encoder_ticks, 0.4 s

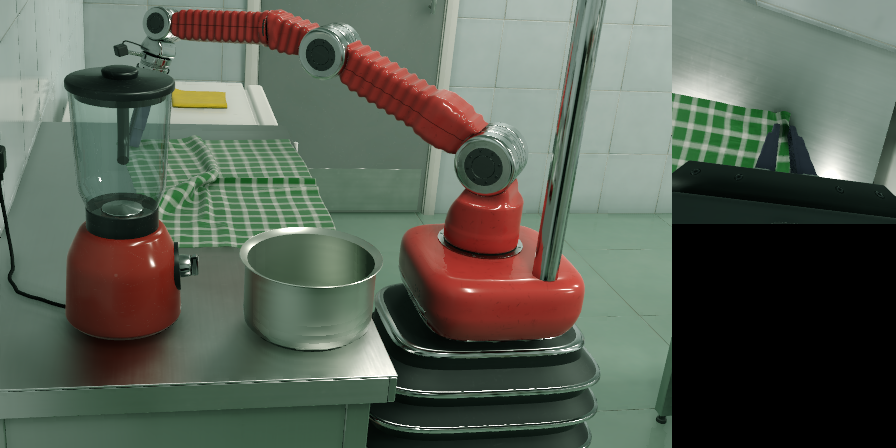R joints 34 60 36 13 74 -48, 728 -413 16, 26 7 -96, 19 -98 -2, 17. Camera 690 1697 693, -19 -90 -38, -98 18 7
2438,2735,2453,2191,2890,1506,17

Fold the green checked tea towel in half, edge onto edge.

2433,2713,2494,2192,2870,1507,3
